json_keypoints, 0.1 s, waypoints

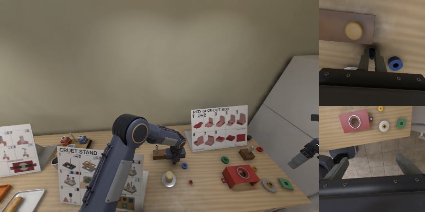R 253 -536 338, 0 0 -100, 0 -100 0, 110. L 433 -101 23, 0 0 -100, 9 -100 0, 12. Base. Camera 60 -3 743, 80 -1 -60, -1 -100 0
{"right": {"points": [253.5, -536.3, 458.3, 253.2, -471.1, 338.4, 253.2, -601.1, 338.2]}, "left": {"points": [432.6, -101.2, 142.8, 434.3, -116.6, 22.8, 431.4, -84.9, 22.9]}, "base": [0.0, 0.0, 0.000]}

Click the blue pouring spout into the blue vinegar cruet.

{"right": {"points": [253.4, -535.2, 458.6, 253.2, -470.2, 338.7, 253.2, -600.2, 338.6]}, "left": {"points": [433.3, -101.2, 142.9, 433.7, -110.9, 22.9, 431.7, -91.0, 22.9]}, "base": [-0.3, -0.3, 0.000]}
